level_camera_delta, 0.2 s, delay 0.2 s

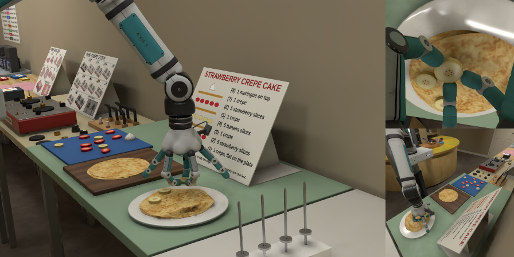R -51 498 1314, -1 100 1, -12 0 -99, 29, tips 0 -25 133, 105 -34 136, 13 17 133, -12 17 132, -108 -35 133. Base. Camera 544, -2 26 97, 100 6 0

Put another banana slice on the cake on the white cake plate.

R517521480500500499496t500502499i500500500m499498499r501498499l500500500
